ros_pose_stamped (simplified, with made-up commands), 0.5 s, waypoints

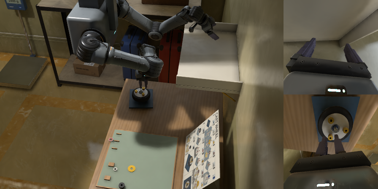R 248 83 102, 0 0 -100, -94 -35 0, 25. L 662 244 462, 59 38 -71, -22 92 31, 94. Base. Camera 529 -1406 1459, -14 71 -69, 98 18 -2
right_pose: {position: {x: 0.2476, y: 0.0825, z: 0.1018}, orientation: {x: -0.822, y: 0.569, z: 0.000, w: 0.000}}
right_gripper: {position: 0.0252}
left_pose: {position: {x: 0.6625, y: 0.2438, z: 0.4619}, orientation: {x: -0.050, y: 0.923, z: 0.187, w: 0.332}}
left_gripper: {position: 0.0940}
base: {forward: 0.0000, left: 0.0000, turn_left: 0.000}

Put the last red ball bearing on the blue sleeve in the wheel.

right_pose: {position: {x: 0.1915, y: -0.0915, z: 0.0987}, orientation: {x: -0.897, y: 0.442, z: 0.000, w: 0.001}}
left_pose: {position: {x: 0.6625, y: 0.2435, z: 0.4622}, orientation: {x: -0.050, y: 0.923, z: 0.187, w: 0.332}}
base: {forward: 0.0000, left: 0.0001, turn_left: 0.000}
